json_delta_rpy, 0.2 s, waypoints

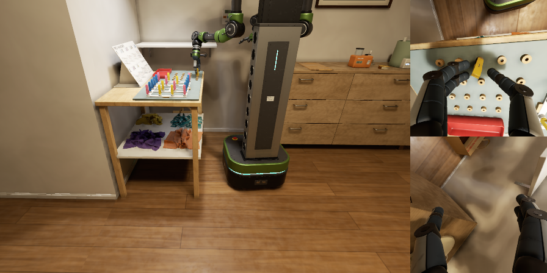R 391 36 968, 61 32 -73, 44 63 64, 126, tips 0 -75 146, 12 74 147, -12 74 147. L 267 454 826, 10 -3 -99, -96 27 -10, 31, tips 0 24 145, 12 -24 147, -12 -24 146. Base. Camera -1490 520 1188, 88 -7 -48, -7 -100 0

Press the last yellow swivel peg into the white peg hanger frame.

{"right": {"position": {"x": -0.2, "y": 0.0, "z": 0.1}, "index": {"index_x": 0.0, "index_y": -0.1, "index_z": 0.0}, "middle": {"middle_x": 0.0, "middle_y": -0.1, "middle_z": 0.0}}, "left": {"position": {"x": 1.0, "y": -0.9, "z": 0.3}, "rotation": {"roll": 0.0, "pitch": 0.1, "yaw": 2.1}, "grip": 0.17, "thumb": {"thumb_x": 0.0, "thumb_y": -4.4, "thumb_z": 0.0}, "index": {"index_x": 0.0, "index_y": 4.4, "index_z": 0.0}, "middle": {"middle_x": 0.0, "middle_y": 3.9, "middle_z": 0.0}}, "base": {"forward": -0.1, "left": 0.0, "turn_left": 0.0}}
